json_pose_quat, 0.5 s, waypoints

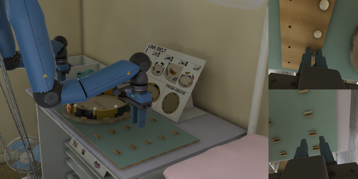R 437 -286 112, 0 0 -100, 0 -100 0, 30. L 421 380 55, 0 0 -100, 0 -100 0, 13. Base. Camera -214 -1191 648, 54 77 -34, 82 -57 2
{"right": {"position": [0.437, -0.286, 0.112], "rotation": [0.001, -1.000, 0.001, 0.000], "gripper": 0.030}, "left": {"position": [0.421, 0.380, 0.055], "rotation": [0.001, -1.000, 0.000, 0.002], "gripper": 0.013}, "base": [0.000, 0.000, 0.000]}

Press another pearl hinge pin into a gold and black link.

{"left": {"position": [0.421, 0.379, 0.065], "gripper": 0.000}}
